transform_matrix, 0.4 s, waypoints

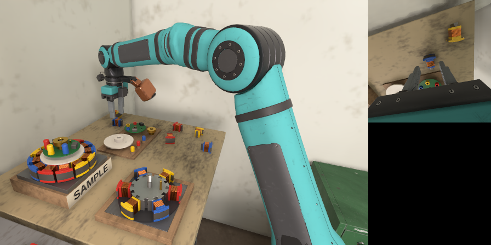R 886 -172 59, -1 0 -100, 24 -97 -1, 47. Base. Camera 215 364 408, 49 -77 -42, -83 -56 6
matrix: 0.970 0.244 -0.007 0.886 0.244 -0.970 0.005 -0.172 -0.006 -0.006 -1.000 0.059; gripper: 0.047
base: 0.000 0.000 0.000

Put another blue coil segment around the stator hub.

matrix: 0.970 0.242 -0.001 0.887 0.242 -0.970 0.001 -0.171 0.000 -0.002 -1.000 0.057
